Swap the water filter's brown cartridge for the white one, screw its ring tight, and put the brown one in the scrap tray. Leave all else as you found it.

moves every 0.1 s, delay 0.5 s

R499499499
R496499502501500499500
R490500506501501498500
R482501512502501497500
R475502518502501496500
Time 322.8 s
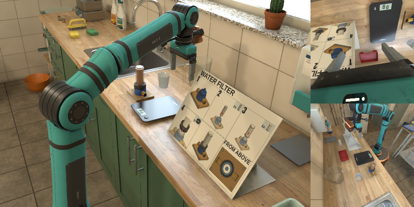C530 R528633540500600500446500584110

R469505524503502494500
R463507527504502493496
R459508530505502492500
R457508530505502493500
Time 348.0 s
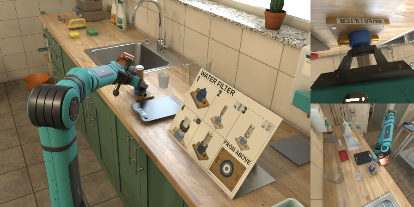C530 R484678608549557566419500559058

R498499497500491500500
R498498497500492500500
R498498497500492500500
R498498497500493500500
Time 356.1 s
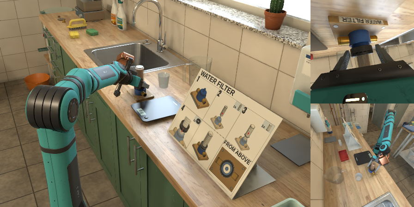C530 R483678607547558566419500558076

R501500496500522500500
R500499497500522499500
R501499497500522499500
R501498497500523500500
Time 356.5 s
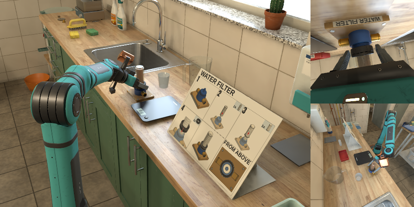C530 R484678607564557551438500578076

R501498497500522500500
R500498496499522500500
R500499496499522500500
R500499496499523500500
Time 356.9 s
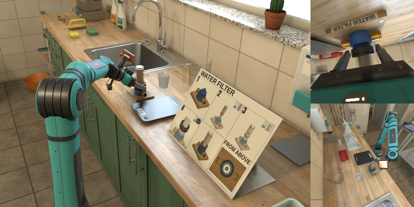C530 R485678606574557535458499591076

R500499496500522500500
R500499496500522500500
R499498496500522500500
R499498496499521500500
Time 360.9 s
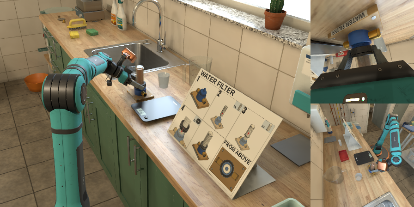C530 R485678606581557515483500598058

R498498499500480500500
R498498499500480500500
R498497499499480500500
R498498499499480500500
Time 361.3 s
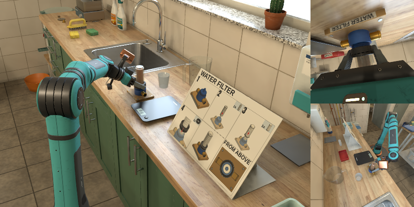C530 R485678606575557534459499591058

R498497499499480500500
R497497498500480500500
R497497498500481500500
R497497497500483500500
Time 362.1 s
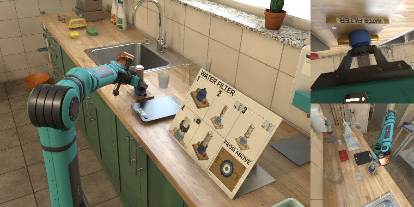C530 R484678608549557566420500560058

R498497497500491500500
R498497497500492500500
R498497497500492500500
R498497497500492500500
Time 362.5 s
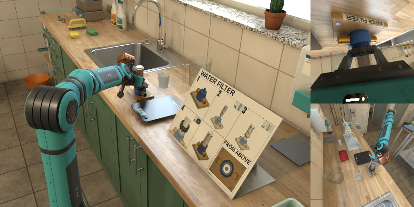C530 R483678608535557574410500543058

R498497497500492500500
R498497497500493500500
R498498497500492500500
R498498497500492500500
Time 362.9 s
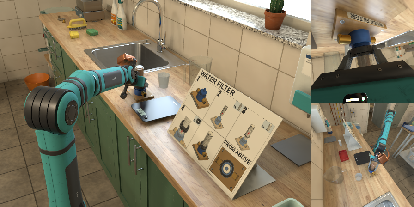C530 R483678608527557577406500533058

R498498497500491500500
R498498497500491500500
R498498497500489500500
R498498497500488500500
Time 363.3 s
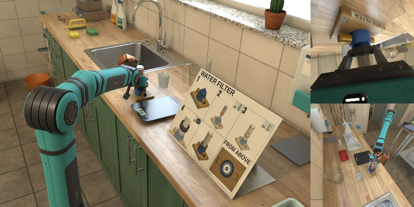C530 R483678608520557579403500525058

R498498497500485500500
R498497497500483500500
R497497497500481500500
R497496497500481500500
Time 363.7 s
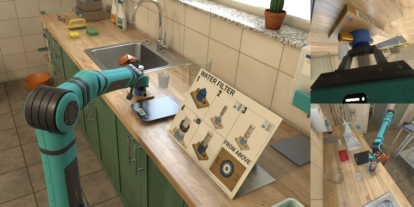C530 R482678608511557581401500513058

R497496497500480500500
R497496497500480500500
R497496496500480500500
R497496496500480500500
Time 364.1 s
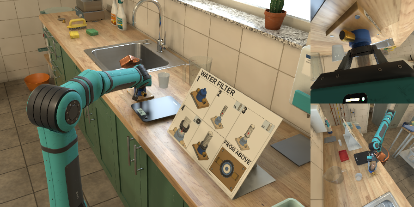C530 R482678608495557582400500494058

R497496496500480500500
R497497496501479500500
R497497496501479500500
R497497496501479500500
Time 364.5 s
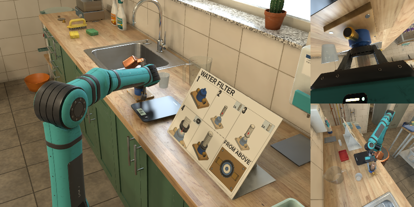C530 R481678608477557579404500473058

R498497496501480500500
R498497496501480500500
R498497496501480500500
R498497496501480500500
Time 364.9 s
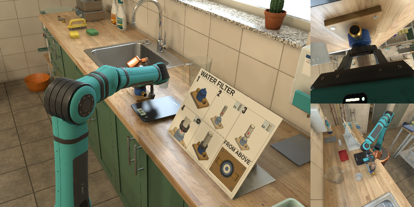C530 R480678608459558570414499450058

R498497496501482500500
R498496496501484500500
R498496497501488500500
R498496497501491500500
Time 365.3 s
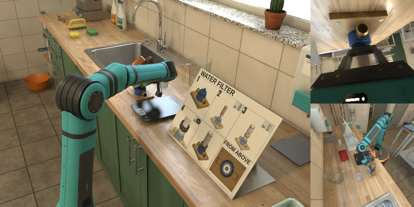C530 R479678607440557556431499427058

hold
hold
hold
R499496497501500500518
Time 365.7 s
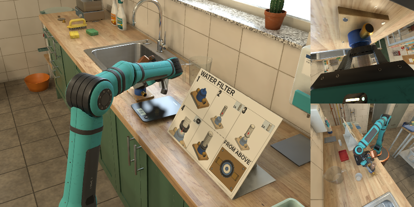C530 R479678607430557543447499415058

hold
hold
hold
R501501501500501500500
R501500500500504500500
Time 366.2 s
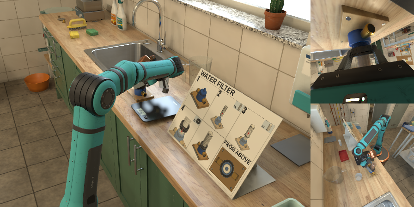C530 R479678606427557537454499411058

R501500500500508500500
R501499500500512500500
R501499500500516500500
R501498500500519500500
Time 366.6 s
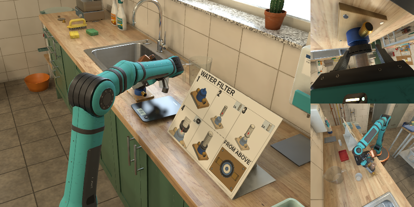C530 R478677606427557538454500411076

R501498500500521499500
R501498500501522499500
R501499500501522499500
R501498500501522500500
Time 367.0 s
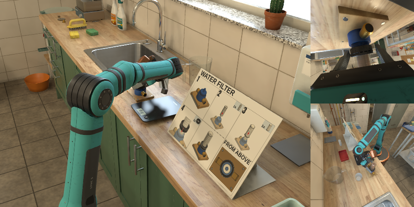C530 R479678606430557543447499415076

R502498500500522500500
R502498500500523500500
R502498499500523499500
R501499500500522499500
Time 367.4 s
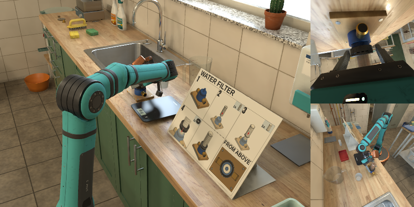C530 R479678607443557559428499431076

R502499499500522499500
R502499500500522500500
R502498499501522500500
R502498499501522500500
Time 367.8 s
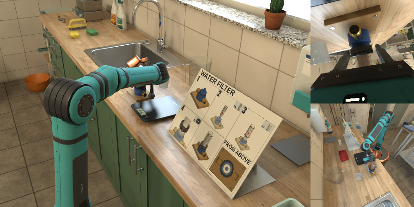C530 R480678608461557572412499453076

R502499498500521499500
R502498498500519499500
R502498498500516499500
R502498498501514500500
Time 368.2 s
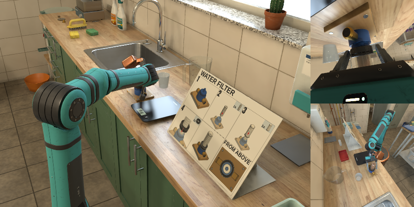C530 R481678608483558580402499479076

R501498498500512500500
R500499498500511500500
R500499498500510500500
R501499498501509500500
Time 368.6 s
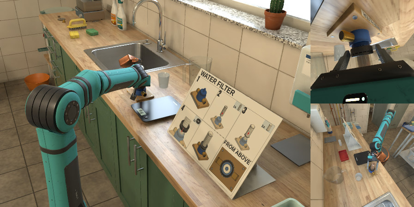C530 R482678608502558582400500503076

R501498499501509500500
R501498499500509500500
R500499499500510500500
R500498499500510500500
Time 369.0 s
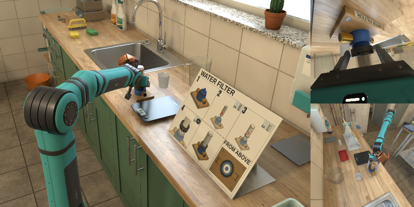C530 R482678608516558580402500520076

R501498499500511500500
R501497498500513500500
R501498498500515499500
R502498498500517499500
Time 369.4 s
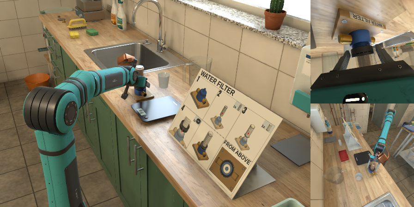C530 R483678608526557578405500532076

R502498498500519500500
R502499497500521500500
R501499497501522500500
R501498497501523499500
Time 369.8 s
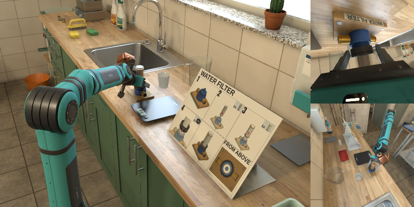C530 R483678608535558574410500543076

R501498497500522499500
R501498497500522499500
R501498496500522500500
R501499496500522500500
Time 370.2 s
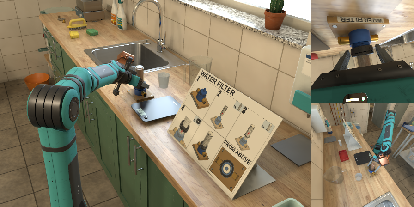C530 R484678607550558565421500561076

R500499496500522500500
R501499496500522500500
R500499496500522500500
R500499496499522500500
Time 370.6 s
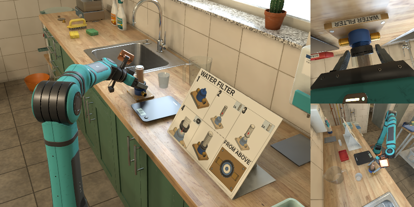C530 R484678607566557549441500580076

R500499496499522500500
R500499497499523500500
R500499496500523500500
R500499497500522499500
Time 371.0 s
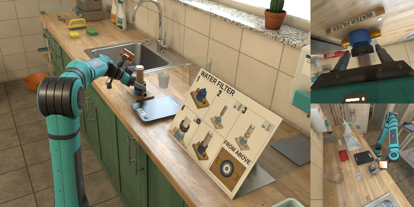C530 R485678606577557529465499594076

R500499496499522499500
R500499496499522500500
R500499497499521500500
R500499497500519500500
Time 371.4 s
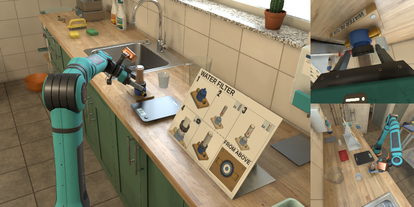C530 R485678605581558507491500600076

R500498497500515500500
R499499498500511500500
R499498498500507500500
hold
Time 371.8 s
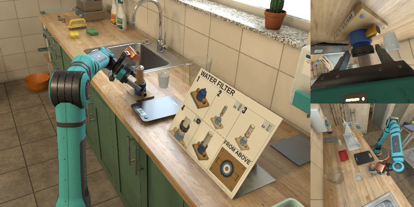C530 R485678604580557482523500597076

hold
hold
R500498499500500500460
R500498499500500500460
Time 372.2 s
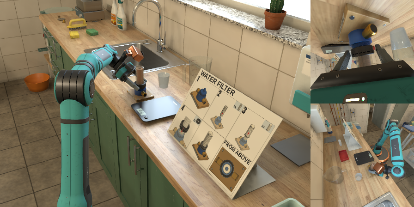C530 R485678603574558466542500591076

R500499499500500500460
R499499498500500500460
R499499498500500500490
R499499498500500500490
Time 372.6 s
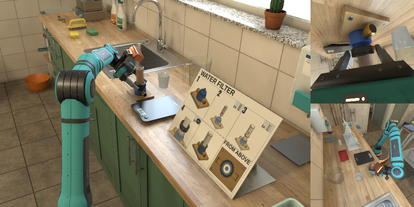C530 R485678603573557464544500590076

R499499498500500500490
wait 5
R499499498500497500500
R499499498500494500500
R500498499500490500500
R500498499500488500500
R500498499500484500500
R500498499500482500500
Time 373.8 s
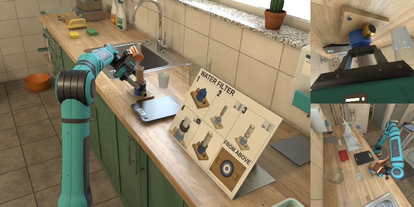C530 R485678604573557464544500590058

R499498500500480500500
R499498500500480500500
R499498500500480500500
R499498500500480500500
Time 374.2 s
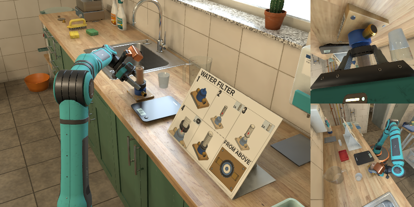C530 R485678604576557470537500593058

R499498500500480500500
R499498500500480500500
R499498500500480500500
R498497500500480500500
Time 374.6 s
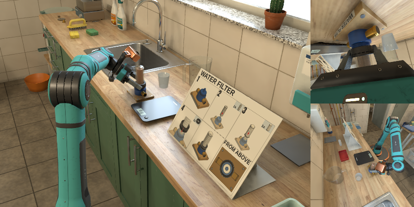C530 R485678605581557491512500599058

R498497500500479500500
R498497499500479500500
R498497500500479500500
R499497500500480500500
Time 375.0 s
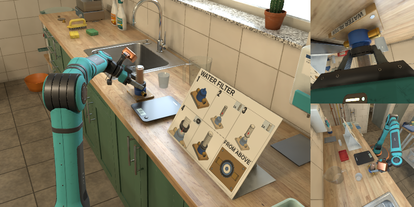C530 R485678605581557511487500599058

R499497500500480500500
R499497499500480500500
R498497499500480500500
R498498499500480500500
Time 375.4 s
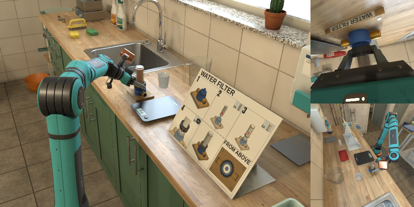C530 R485678606576557532462500592058

R498498499500480500500
R498498499500480500500
R498498499500481500500
R497498498500483500500
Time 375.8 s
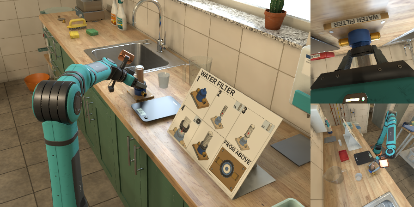C530 R484678607565557550440500580058

R498497498500486500500
R498498497500488500500
R498498497500489500500
R498498497500490500500
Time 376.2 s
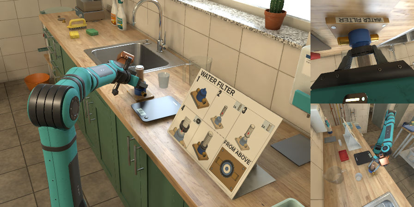C530 R484678608551557565421500562058

R498498497500491500500
R498497497500491500500
R498498497500492500500
R498498497500492500500
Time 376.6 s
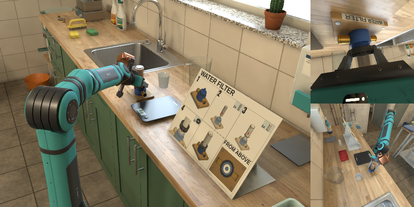C530 R483678608537557573411500546058

R498498497500492500500
R498498497500492500500
R498498497499492500500
R498498498500492500500
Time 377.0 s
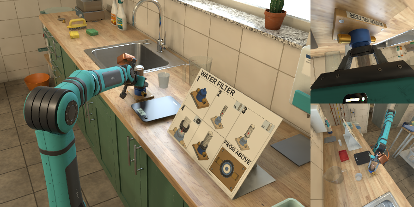C530 R483678608528557577406500535058

R498498497500491500500
R498498497500490500500
R498498497500489500500
R497497497500488500500
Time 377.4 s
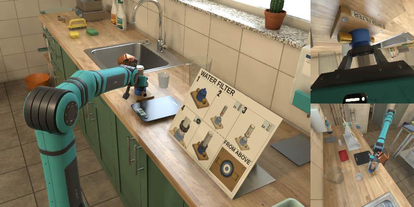C530 R483678608520557580403500525058

R497498497500486500500
R497498497500484500500
R497498496500481500500
R497498496500480500500
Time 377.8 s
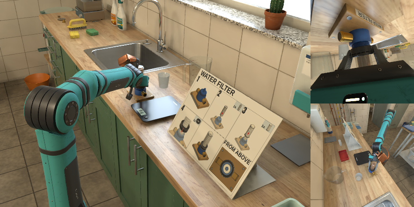C530 R482678608512557581401500514058

R497497496500479500500
R497497496500480500500
R497497496500480500500
R498497496500480500500
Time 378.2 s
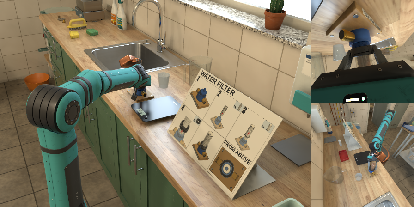C530 R482678608500557582400500500058

R497497496500479500500
R497497496500479500500
R497497496500480500500
R497497496500480500500
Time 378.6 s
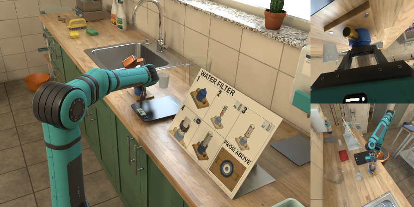C530 R481678608477557579404500473058

R498497496501480500500
R498497496501479500500
R498497496501479500500
R497497496501480500500
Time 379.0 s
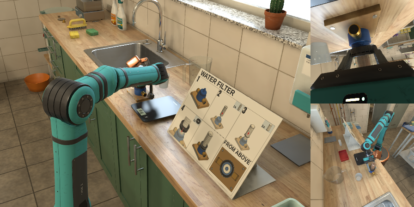C530 R480678608458557570414499449058

R498496496501482500500
R498496496501484500500
R498496496501488500500
R499496496501491500500
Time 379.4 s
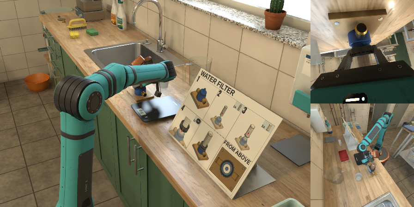C530 R479677607442557558429499430058

hold
hold
hold
R499496497501500500518
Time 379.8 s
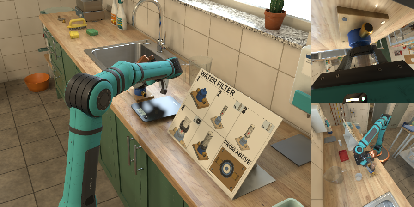C530 R479677607430557543447499415058

hold
R500498498
hold
hold
